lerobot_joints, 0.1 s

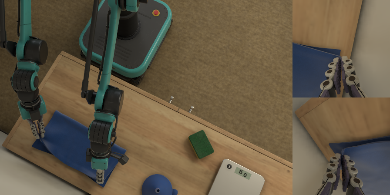R joints -21 73 121 0 57 -34, 834 127 58, 50 19 -85, -73 61 -30, 4. L joints 15 76 118 0 58 -80, 870 410 58, 51 14 -85, 76 39 52, 2. Torso joints 250. Camera 809 567 1219, -23 -12 -96, -46 89 0
{"right_j1.pos": -20.9, "right_j2.pos": 73.5, "right_j3.pos": 121.4, "right_j4.pos": -0.3, "right_j5.pos": 57.4, "right_j6.pos": -33.8, "right_grip.pos": 3, "left_j1.pos": 15.5, "left_j2.pos": 75.8, "left_j3.pos": 118.1, "left_j4.pos": 0.2, "left_j5.pos": 57.7, "left_j6.pos": -79.9, "left_grip.pos": 2, "t1.pos": 250.2}

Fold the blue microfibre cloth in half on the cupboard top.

{"right_j1.pos": -20.6, "right_j2.pos": 76.2, "right_j3.pos": 124.5, "right_j4.pos": -0.3, "right_j5.pos": 54.8, "right_j6.pos": -29.1, "right_grip.pos": 0, "left_j1.pos": 15.4, "left_j2.pos": 78.8, "left_j3.pos": 120.9, "left_j4.pos": 0.1, "left_j5.pos": 55.2, "left_j6.pos": -74.8, "left_grip.pos": 4, "t1.pos": 250.3}
